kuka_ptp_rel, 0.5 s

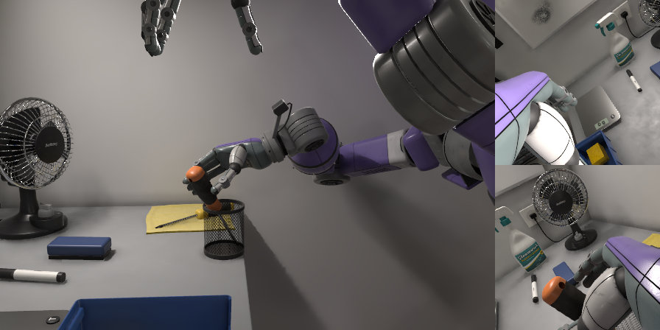R joints 88 50 -47 131 25 -86 128, 576 -143 147, 62 56 -54, 67 -74 0, 62, tips 15 8 125, 21 86 126, 4 85 125, -13 86 122. L joints 145 21 -53 72 66 -115 42, 557 111 384, 0 0 -100, -100 0 0, 96, tips 15 12 123, 21 -106 124, 4 -106 125, -13 -107 122. Torso joints 356. Camera 537 657 354, -5 -98 -21, -100 5 0

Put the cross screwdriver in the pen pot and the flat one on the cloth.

R: PTP_REL {A1 5.29, A2 -0.25, A3 3.64, A4 0.23, A5 7.27, A6 -5.17, A7 -2.94}
R: GRIP(96.0)
R: SET_thumb({thumb_x 0.0, thumb_y -18.1, thumb_z -1.9})
R: SET_index({index_x 0.1, index_y 17.5, index_z -1.2})
R: SET_middle({middle_x -0.1, middle_y 19.2, middle_z 0.1})
R: SET_ring({ring_x -0.1, ring_y 16.7, ring_z 0.2})
